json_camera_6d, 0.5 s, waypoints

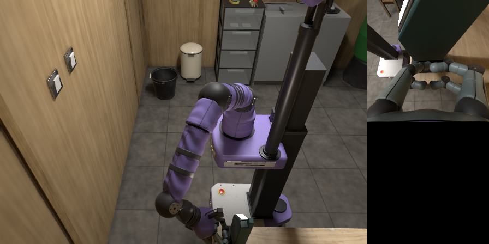R 137 361 870, 71 54 46, -2 67 -74, 0, tips 1 1 147, 18 11 108, -18 11 108, -18 -11 108. Camera 1778, 0 -74 -67
{"arm": {"position": [0.137, 0.361, 0.870], "rotation": [0.706, -0.516, -0.484, -0.022, 0.668, -0.744], "gripper": 0.000, "thumb": [0.001, 0.001, 0.147], "index": [0.018, 0.011, 0.108], "middle": [-0.018, 0.011, 0.108], "ring": [-0.018, -0.011, 0.108]}}

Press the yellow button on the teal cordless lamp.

{"arm": {"position": [0.117, 0.341, 0.860], "rotation": [0.727, -0.500, -0.470, -0.022, 0.667, -0.745], "gripper": 0.000, "thumb": [0.000, 0.000, 0.147], "index": [0.018, 0.011, 0.108], "middle": [-0.018, 0.011, 0.108], "ring": [-0.018, -0.011, 0.108]}}
